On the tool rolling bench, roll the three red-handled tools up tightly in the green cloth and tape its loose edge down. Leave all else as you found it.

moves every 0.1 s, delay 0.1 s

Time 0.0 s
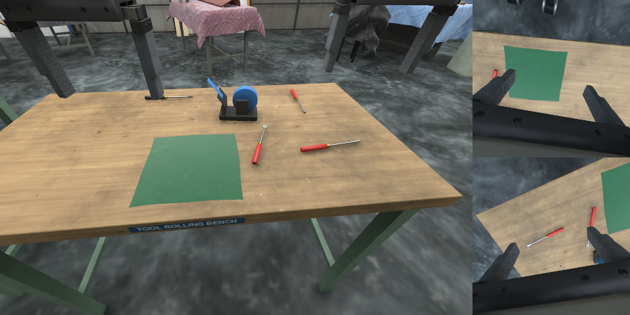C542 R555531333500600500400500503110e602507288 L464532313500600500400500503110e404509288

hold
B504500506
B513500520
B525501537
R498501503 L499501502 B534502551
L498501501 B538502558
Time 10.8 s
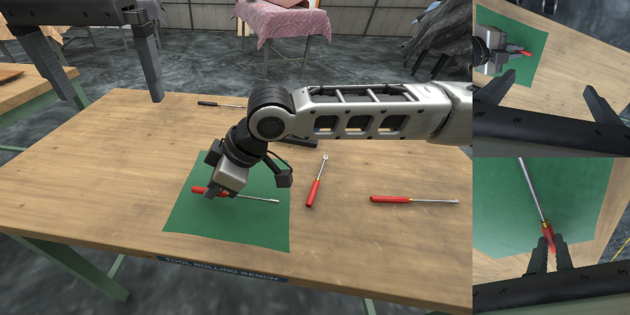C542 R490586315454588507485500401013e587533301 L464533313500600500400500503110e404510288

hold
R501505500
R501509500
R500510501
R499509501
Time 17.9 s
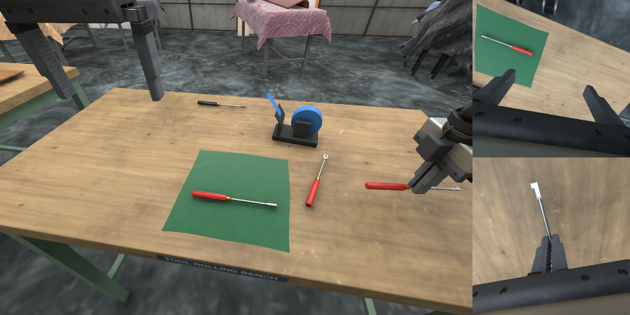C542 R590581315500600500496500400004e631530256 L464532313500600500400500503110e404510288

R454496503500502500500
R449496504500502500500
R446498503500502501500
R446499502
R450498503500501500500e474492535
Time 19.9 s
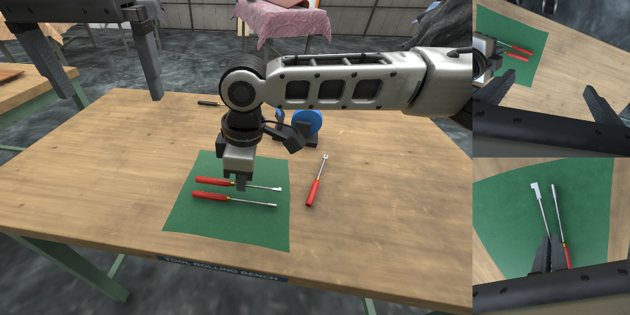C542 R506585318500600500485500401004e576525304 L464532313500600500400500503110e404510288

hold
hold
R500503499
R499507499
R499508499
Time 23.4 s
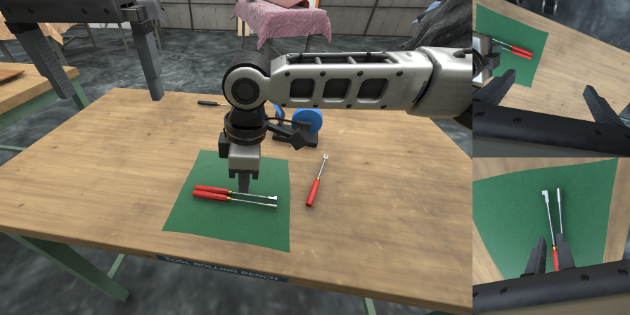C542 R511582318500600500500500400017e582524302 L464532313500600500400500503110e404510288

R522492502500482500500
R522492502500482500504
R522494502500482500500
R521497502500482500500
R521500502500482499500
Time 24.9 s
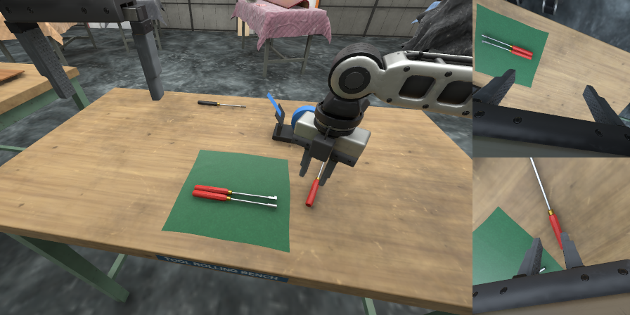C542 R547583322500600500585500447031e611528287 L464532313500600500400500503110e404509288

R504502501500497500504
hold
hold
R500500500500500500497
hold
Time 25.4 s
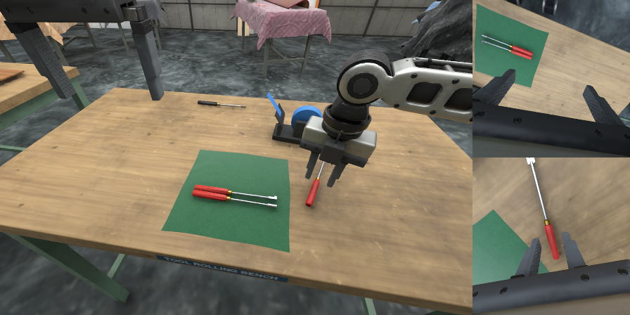C542 R549584323500600500588500452033e611529286 L464532313500600500400500503110e404509288

hold
R499504499
R498509498
R499511498
R499511499500500500496
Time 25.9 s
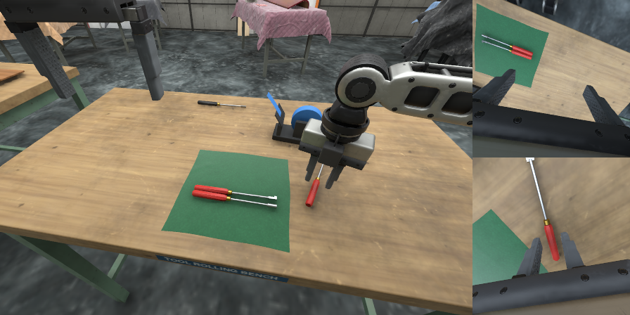C542 R548587322500600500588500452032e611530286 L464532313500600500400500503110e404509288

R499511500
R500510501
R500506501
R500502500
hold
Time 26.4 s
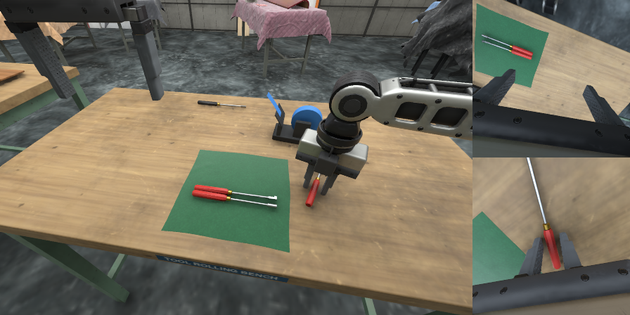C542 R548591322500600500588500452028e611532287 L464532313500600500400500503110e404509288

R500500500500500500472
hold
hold
hold
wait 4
R499490499500504500500
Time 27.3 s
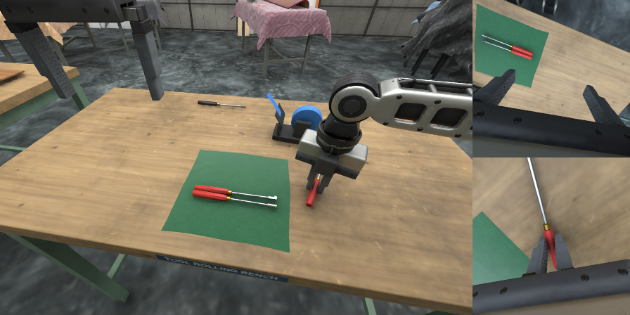C542 R548591322500600500588500452013e611532287 L464532313500600500400500503110e404509288

R497481498500508500500
R495480497500509500500
R493484497500509500500
R489489497500512500500e493491505
R485492497500515500500
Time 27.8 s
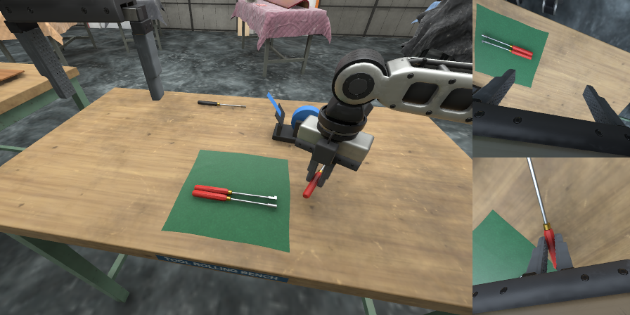C542 R545582321500600500577500437013e609527288 L464532313500600500400500503110e404509288

R482494497500517500500
R478494497500517500500
R473495497500517500500
R470496498500517500500
R468497498500517500500
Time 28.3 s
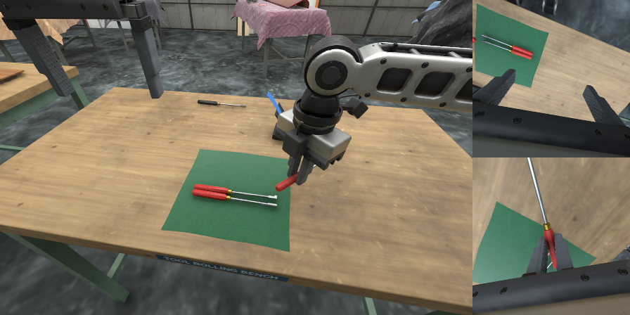C542 R531579319500600500553500415013e599525295 L464531313500600500400500503110e405509288

R468497497500517501500
R469497497500517501500e475493512
R470497498500517500500
R472499498500515500500
R474502499500514500500
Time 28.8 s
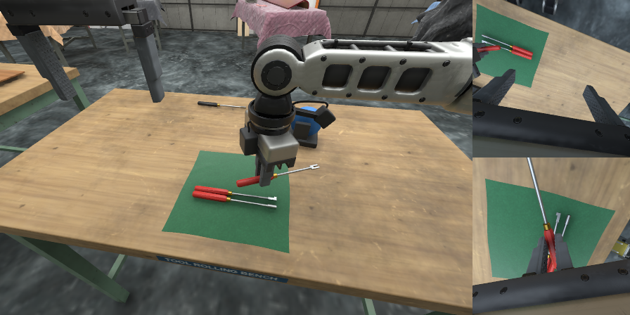C542 R515579317500600500524500403013e585523301 L464533313500600500400500503110e404510288

R474503499500514501500
R474505499500514501500
R475507500500514500500
R475509500500513500500
R475510500500513500500e476501503
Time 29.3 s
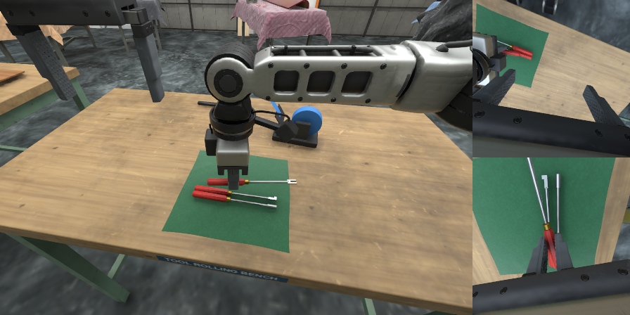C542 R500582317500600500497500400013e571525305 L464533313500600500400500503110e404510288

R477509501500513500500
R486505501501508500500
hold
R500500500500500501500
hold
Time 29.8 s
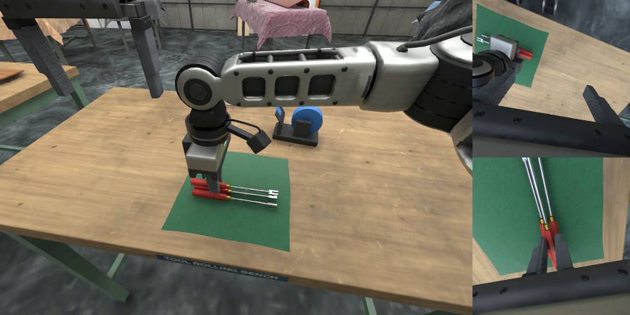C542 R494584317500600500484500401013e565524305 L464531313500600500400500503110e404509288

hold
R500502500
R500504501
R500505501
R500505500
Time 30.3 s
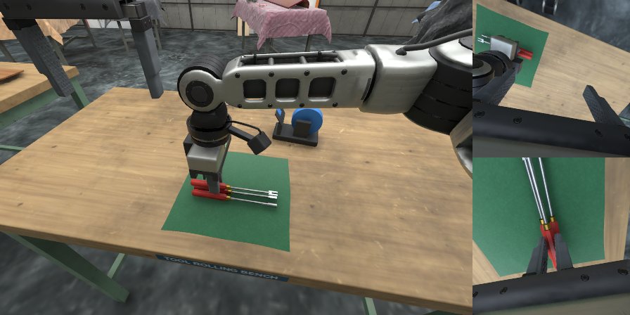C542 R494585317500600500485500401013e565525305 L464531313500600500400500503110e404509288

R500505500
R500505500500500500515
R500503500500500500509
hold
hold
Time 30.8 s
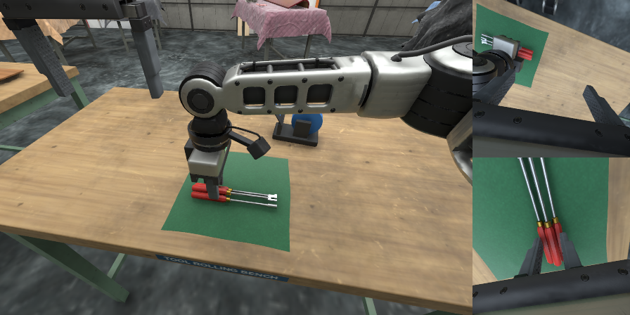C542 R494587317500600500485500401022e565526305 L464531313500600500400500503110e404509288

hold
hold
hold
R500491500
R500483500500500500505
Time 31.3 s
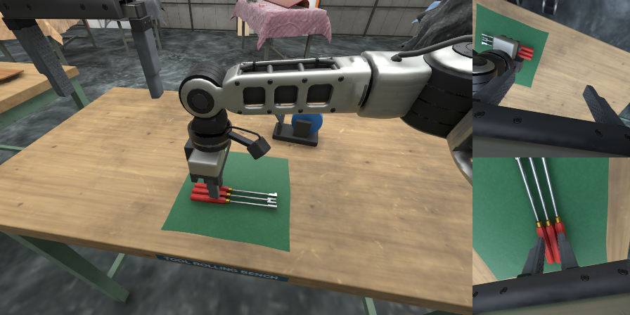C542 R494585317500600500485500401022e565525305 L464531313500600500400500503110e404509288

R500484500
R501490499
R504495496
R507498492
R512500487
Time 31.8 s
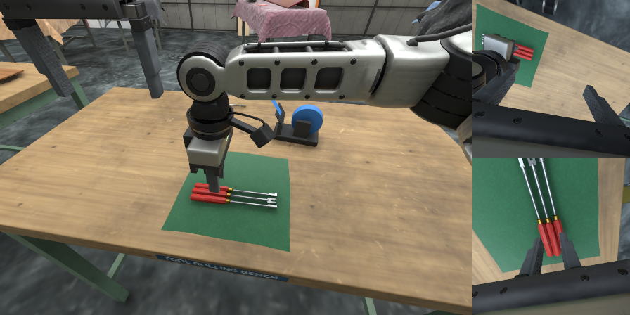C542 R496580316500600500485500401027e567523305 L464531313500600500400500503110e404509288

R518501482500500500504
R523502475e524495496
R527503469
R533504465500500499503
R535505465
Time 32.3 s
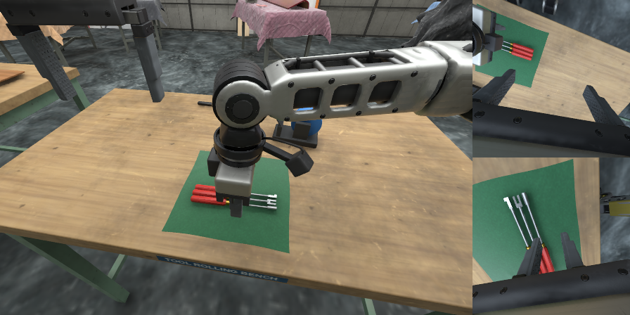C542 R509583301500600501485501401034e582522302 L464533313500600500400500503110e404510288

R523503478
R508501492
hold
hold
hold
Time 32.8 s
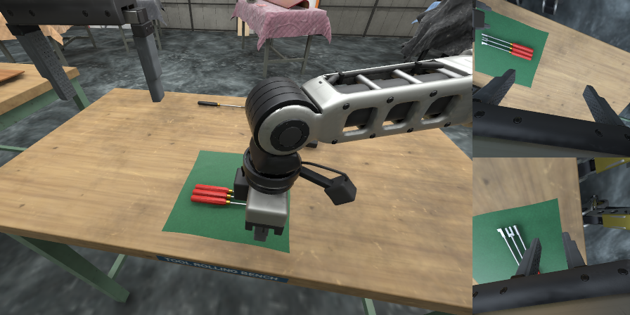C542 R515583295500600501485501401034e587523300 L464532313500600500400500503110e404510288

L501500499
L503501498499501498500
L506503495497502496500
L509504492496502495500e498502498
L512504490495502493500e498500497
L515504486493503491500e497501497
